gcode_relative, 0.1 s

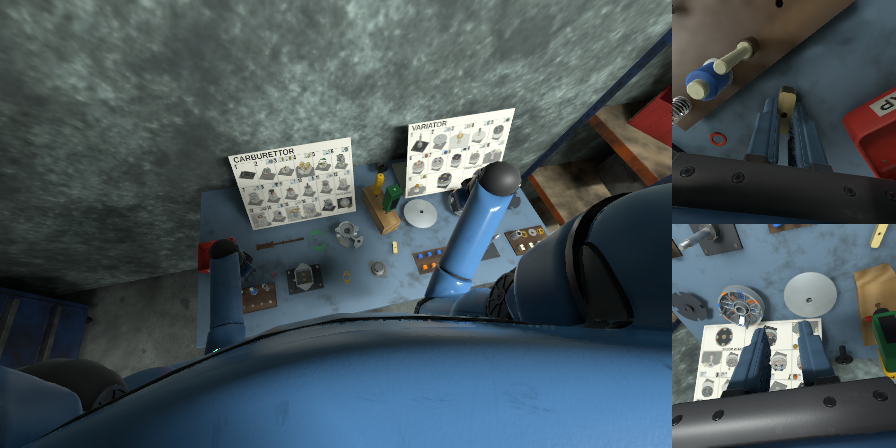R 406 -448 288, 27 -20 -94, 2 98 -20, 30. L 414 244 24, 0 0 -100, 72 69 0, 15. Base. Camera 93 -13 931, 45 -9 -89, -20 -98 0

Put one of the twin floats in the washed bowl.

T2 G91 G1 X0.0 Y0.0 Z0.0 A0.0 B0.0 C0.0 S8.5
